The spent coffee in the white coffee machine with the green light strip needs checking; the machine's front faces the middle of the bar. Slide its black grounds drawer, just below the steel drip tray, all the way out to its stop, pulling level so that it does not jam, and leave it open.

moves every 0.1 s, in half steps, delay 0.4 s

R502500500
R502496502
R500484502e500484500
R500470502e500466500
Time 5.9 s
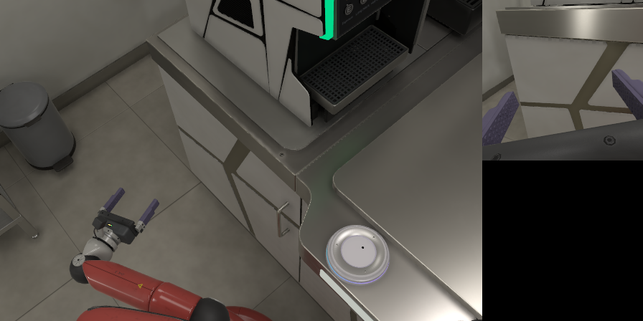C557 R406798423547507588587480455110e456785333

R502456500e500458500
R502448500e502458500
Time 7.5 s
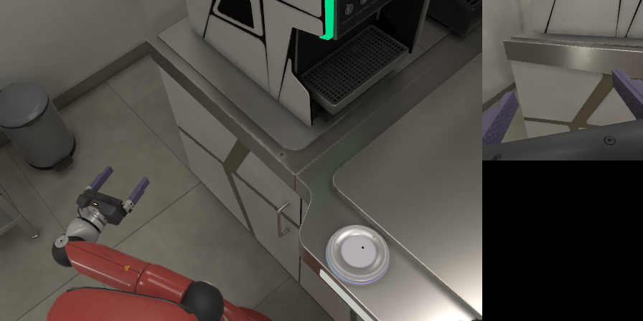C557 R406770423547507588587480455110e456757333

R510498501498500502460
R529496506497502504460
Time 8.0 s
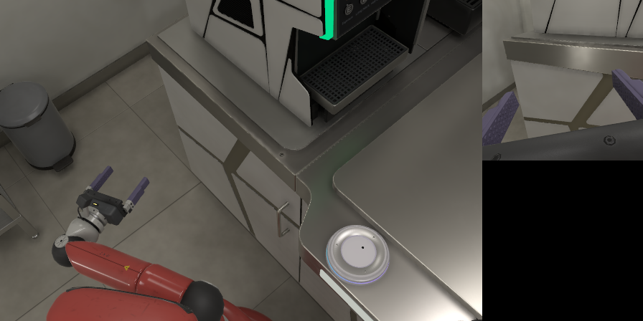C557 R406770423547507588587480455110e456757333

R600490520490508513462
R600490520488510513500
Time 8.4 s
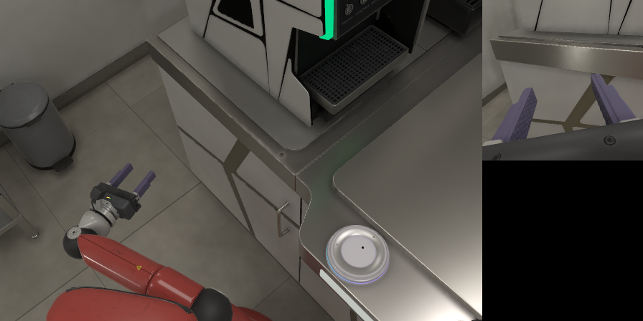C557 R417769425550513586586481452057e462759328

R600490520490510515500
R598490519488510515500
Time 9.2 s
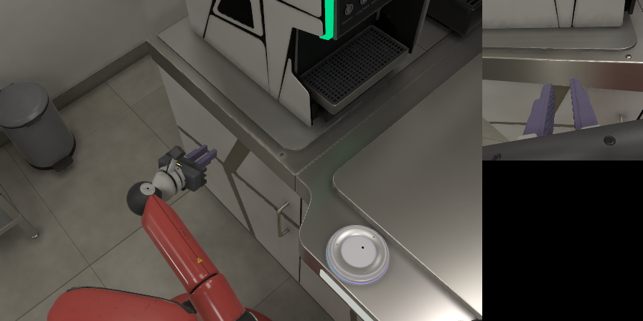C557 R461765434556537574581491443019e474766320

R597488517495504509500
R595486517495504509500
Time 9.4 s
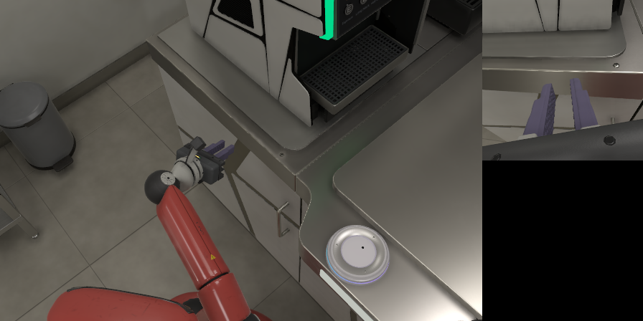C557 R472763435557543570580492440019e475766320

R597486517495504509500
R593488517497504508500e522502529
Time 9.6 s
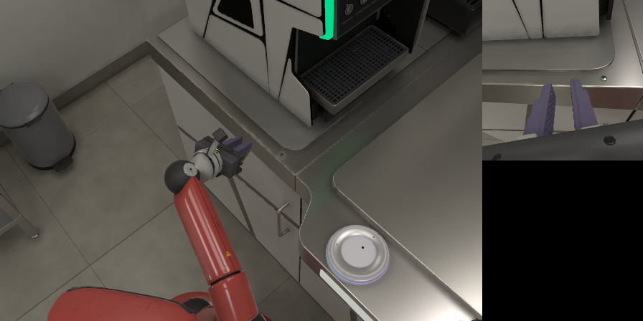C557 R481762437556547569579494439019e478767322

R583488513497504508500
R567490511497502506500
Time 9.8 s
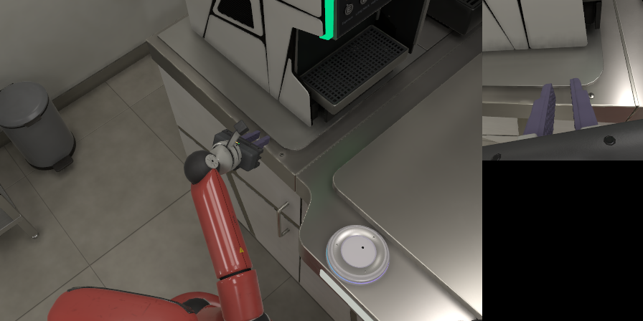C557 R494761439555551566578496438019e479767323

R545492508498502502500
R526494505
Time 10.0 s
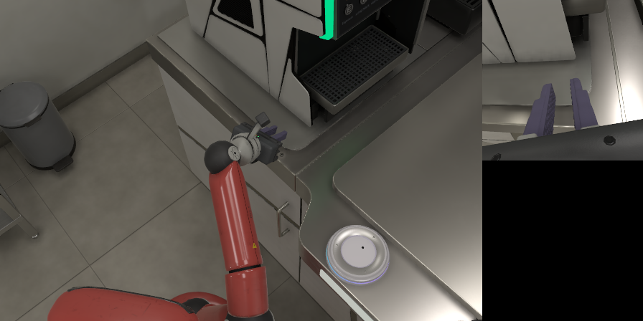C557 R502760440554554564578497437019e480767326

R508496503500500500500
R500498500
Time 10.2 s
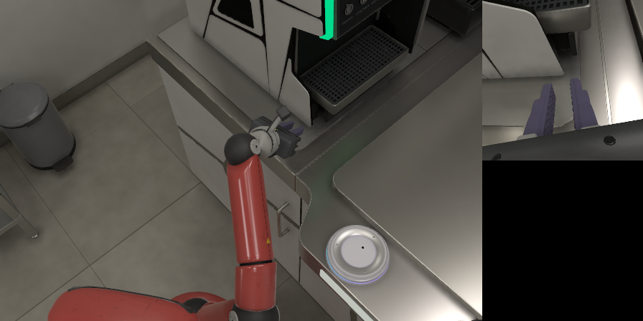C557 R515758442553557562576500436019e483767330

hold
hold
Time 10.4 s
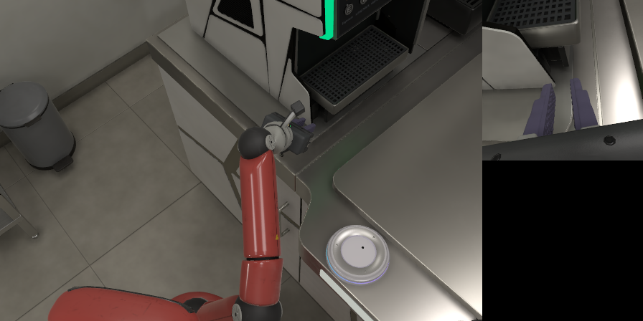C557 R521758443553559562576500435019e484767332

hold
hold
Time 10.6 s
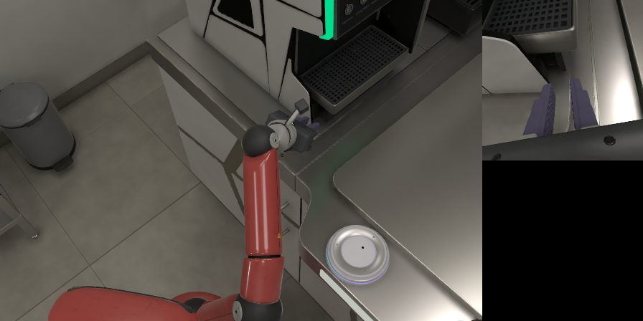C557 R522757444552559562576500435019e485767333

R494498503
hold
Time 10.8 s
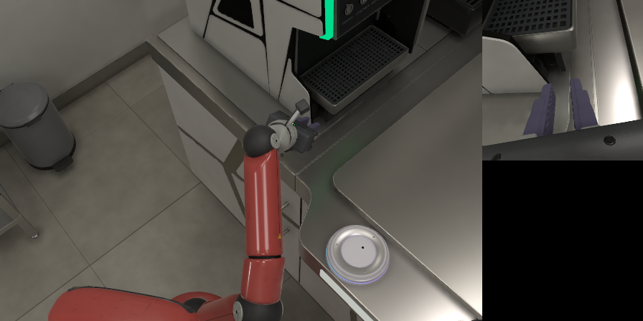C557 R522757443552559562576500435019e485767333

hold
hold
R509510511498500502500
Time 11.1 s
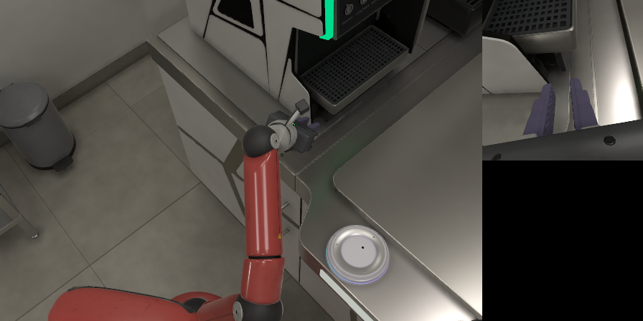C557 R522757443552559562576500435019e485767333

R519520523495500505500
R526526532493502505500
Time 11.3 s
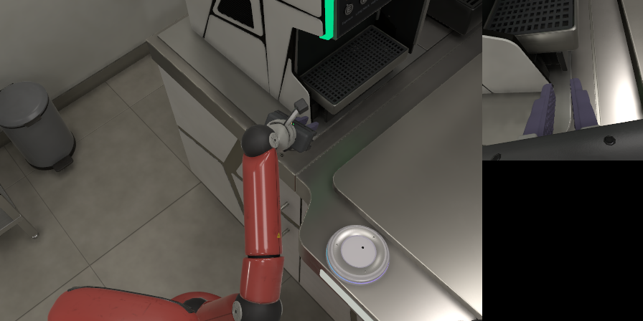C557 R522757444552559562576500435019e484767333

R528530534493502505500
R528530534496500503500
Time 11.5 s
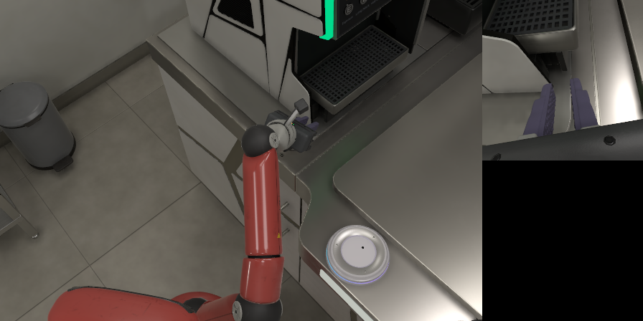C557 R522757444552559562576500435019e484767333

R526528530498500502500
R521522525
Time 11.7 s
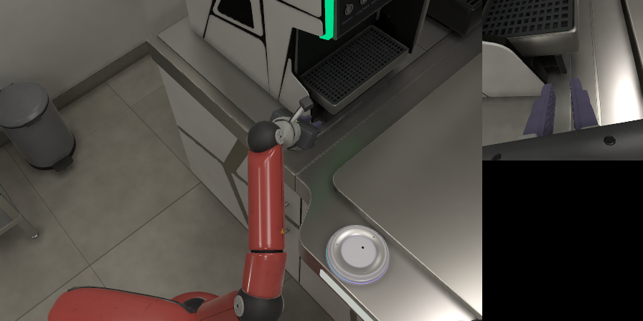C557 R525760447551562560576500435019e485767336

R513516520
R508510513
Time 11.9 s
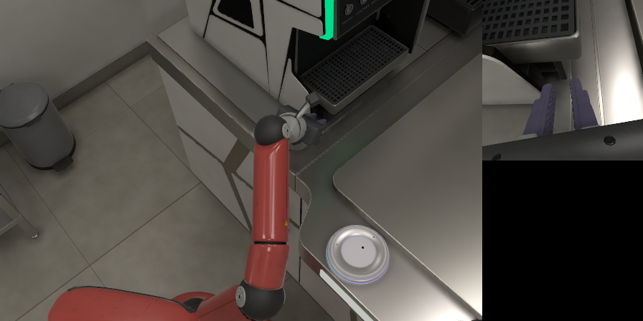C557 R528764451550564558576500435019e486767340

R505506509
hold
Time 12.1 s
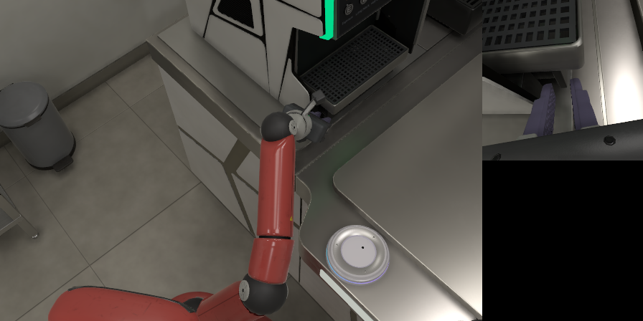C557 R531767454550565558576500435019e488767343

hold
R498498500500500500481
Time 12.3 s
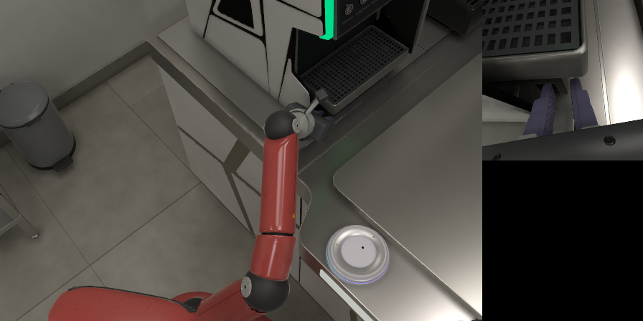C557 R533768456550565558576500435019e489768345

hold
hold
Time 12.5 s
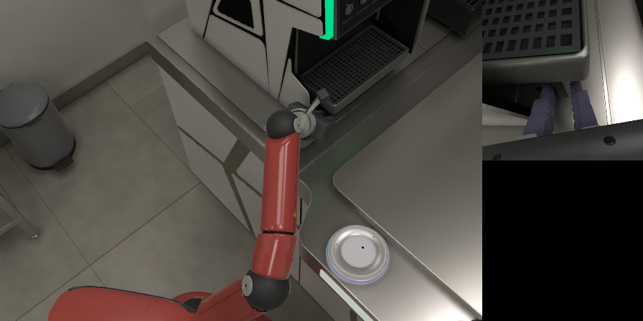C557 R533769457550565558576500435019e489768345

hold
hold
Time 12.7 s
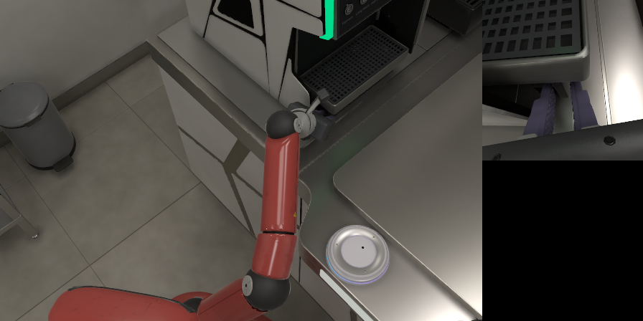C557 R533769457550565558576500435019e489768345

hold
R503500494
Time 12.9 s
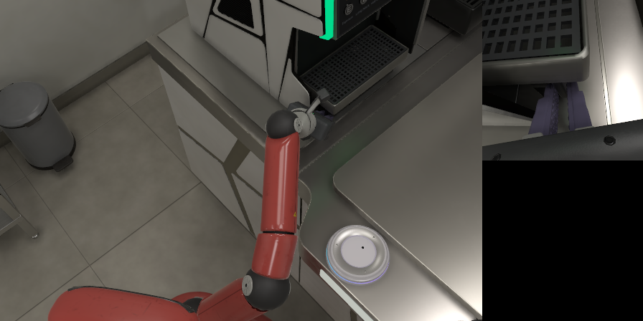C557 R533769457550565558575500434012e489768346

R508500487
R518500474
R527500461
R535500452e521518466
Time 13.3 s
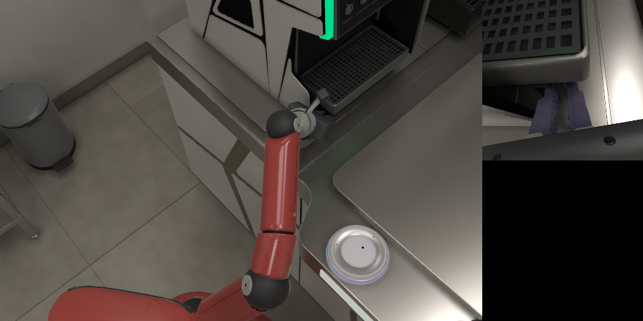C557 R533769457550565557575500434012e489768346

R539500447
R544500439
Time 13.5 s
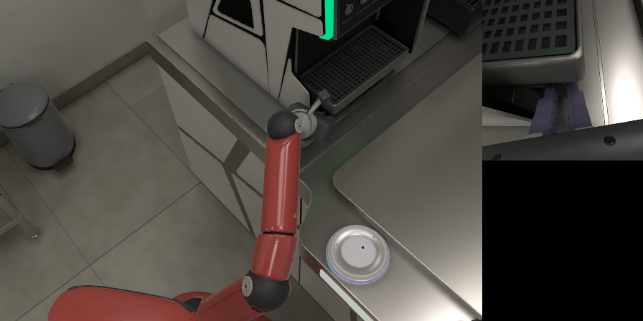C557 R534769456550565558575500434012e489768345

R547500436
R547500436
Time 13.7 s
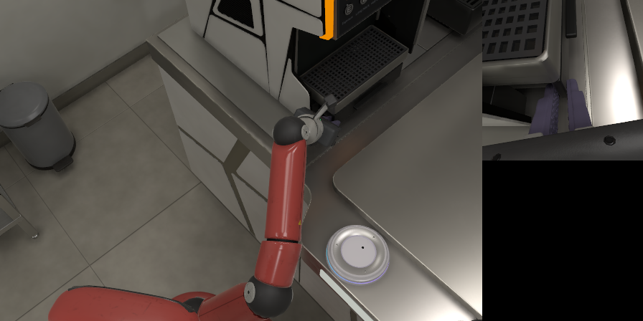C557 R537769452550564558575500434012e490769342

R547500436
R545500437
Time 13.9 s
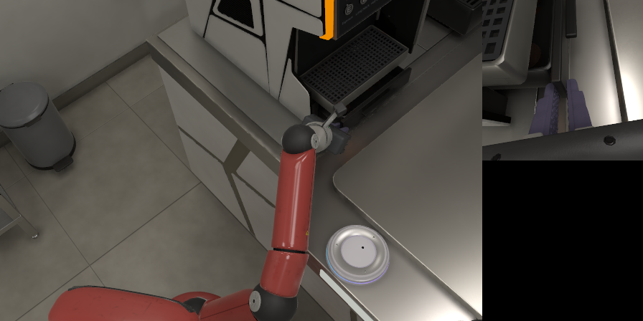C557 R543769445550564558575500434012e493771338

R542500441
R535500448
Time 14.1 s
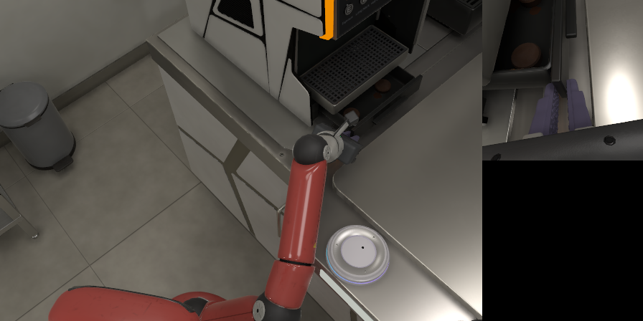C557 R549769438550564558575500434012e494774333

R530500456
R523500463
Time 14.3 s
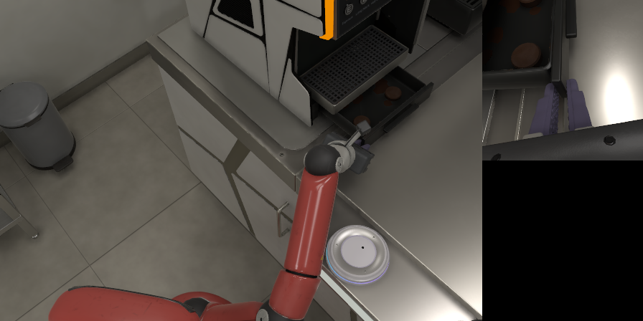C557 R553769432551564558575500434012e496776329

R518500468
R513500478
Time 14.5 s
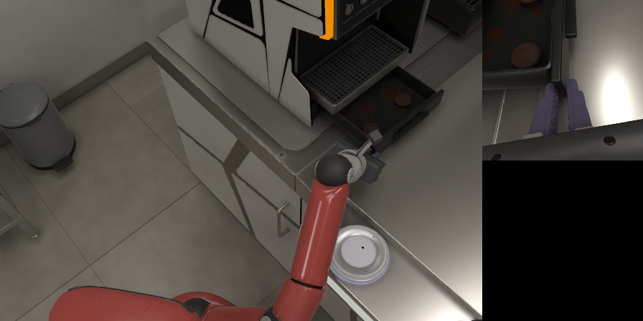C557 R559769425551564558575500434012e497778326

R508500483
R504500486
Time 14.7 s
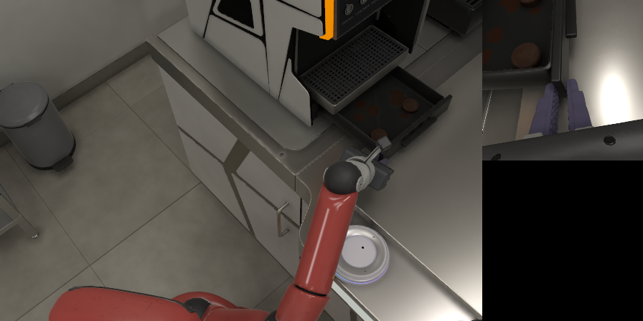C557 R563769420551564558575500434012e498779324

R501500490
R501500492
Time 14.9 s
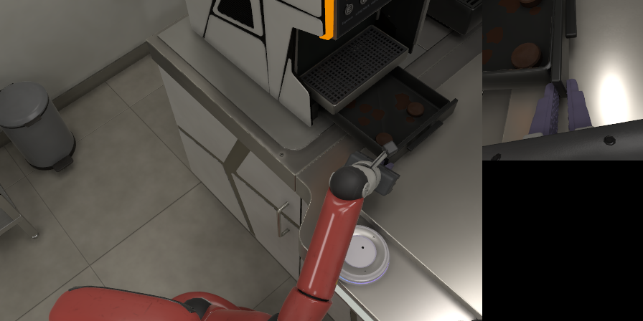C557 R565769417551564558575500434012e498780322

hold
hold
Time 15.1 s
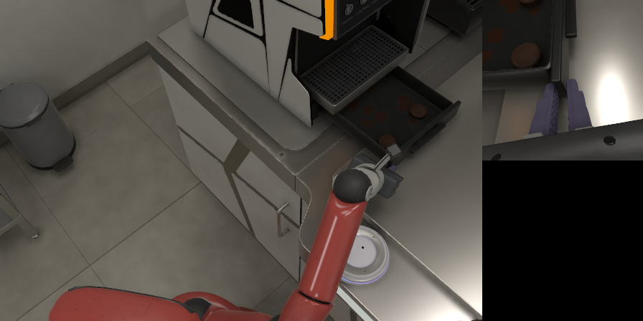C557 R566769416551564558575500434012e499781322

R501500492500500500524
hold
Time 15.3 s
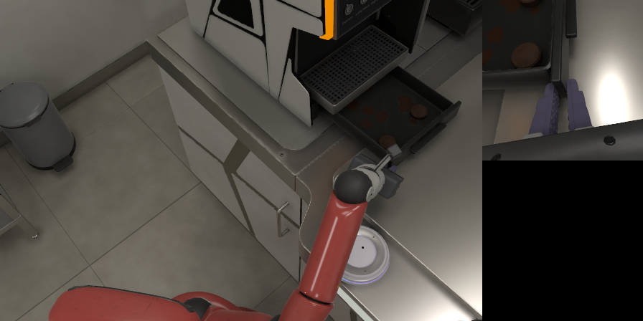C557 R566769416550564558575500434012e499781322

hold
hold
R492494501498498500540
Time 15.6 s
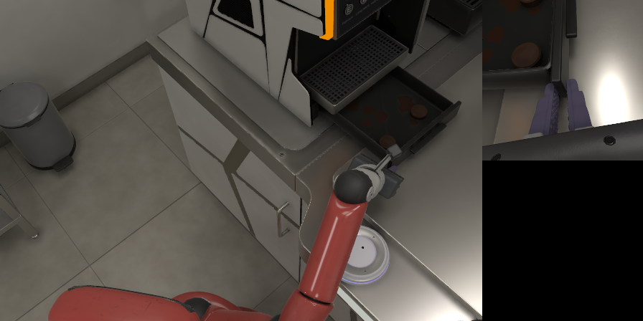C557 R566769416550564558576500434012e499781322

R489490494500500500540
R484482486500500500530
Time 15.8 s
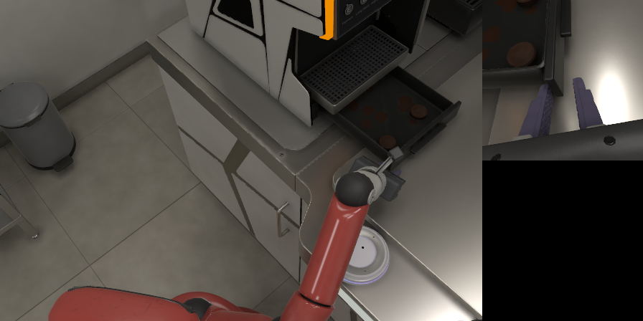C557 R567769414551564558575500434033e499782321

R477476479
R471470472e488496486
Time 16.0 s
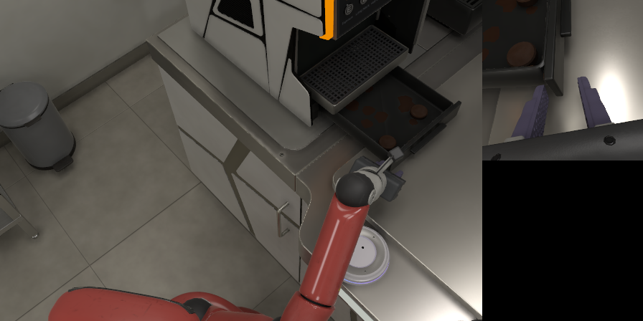C557 R567769415550564558575500434036e499782321

R468464467e486496484
R470466468
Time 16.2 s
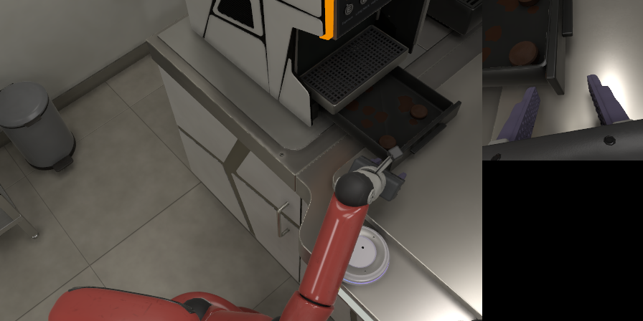C557 R566768414550564558576500434064e498781321

R471470472
R479478479
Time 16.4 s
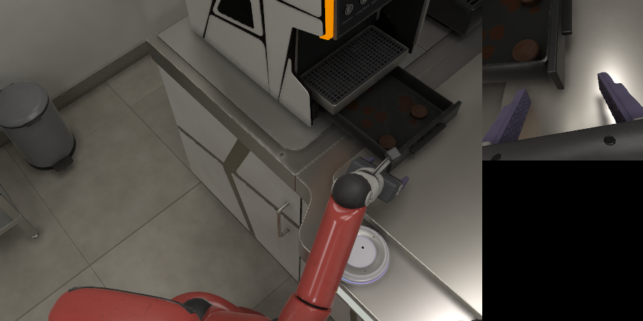C557 R564766412550564558576500435079e497780320

R486484486
R491490493
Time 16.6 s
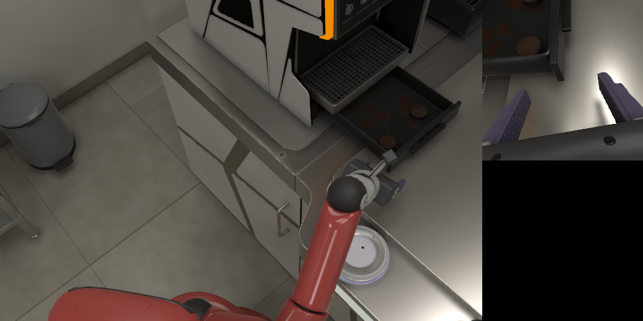C557 R561762408550564558576500435079e495780318

hold
hold
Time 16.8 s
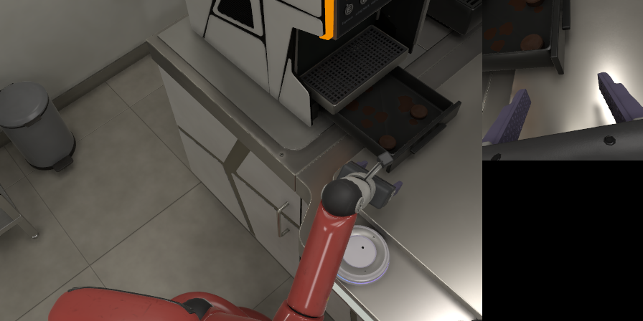C557 R558759405550564558576500435079e493779317

hold
hold
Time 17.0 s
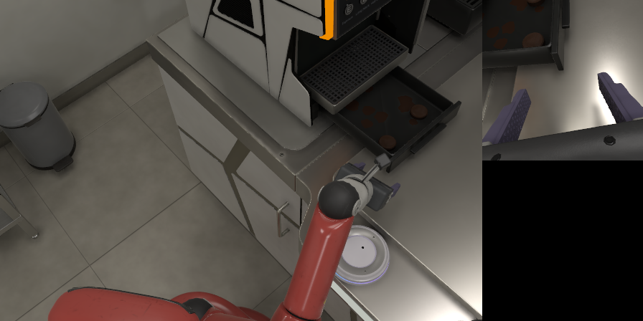C557 R557757403550564558576500435079e492778316

hold
hold
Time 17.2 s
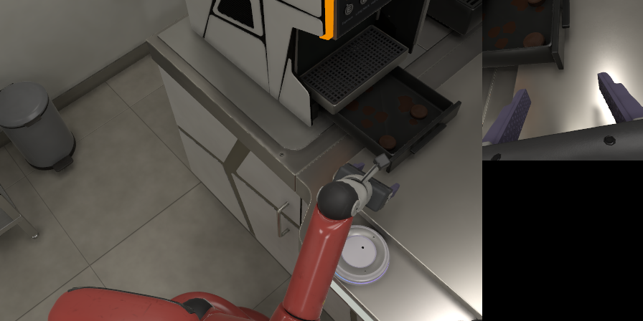C557 R556757402550564558576500435079e492778316

hold
hold
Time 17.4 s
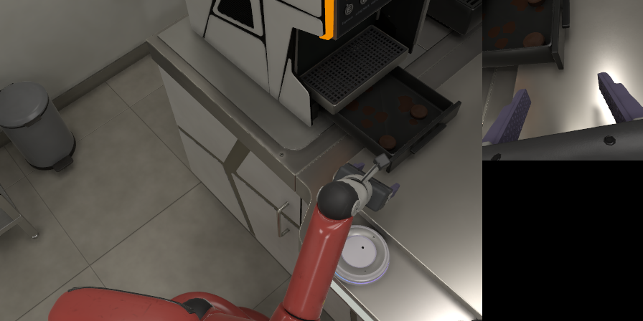C557 R556757403550564558576500435079e492778316

hold
hold
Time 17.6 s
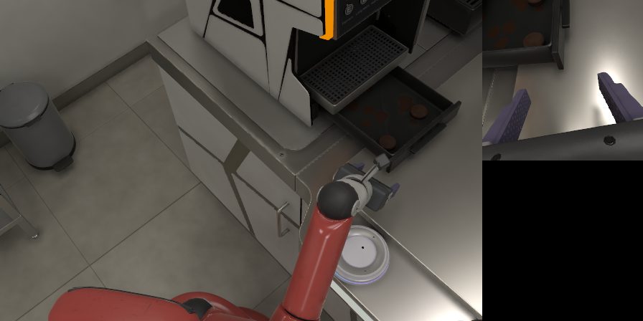C557 R556757403550564558576500435079e492778316

hold
hold
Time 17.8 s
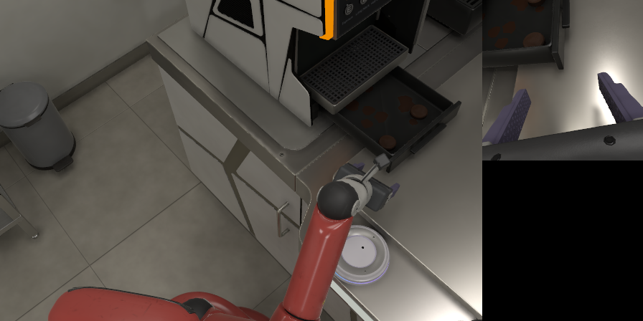C557 R556757403550564558576500435079e492778316

hold
hold
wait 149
done
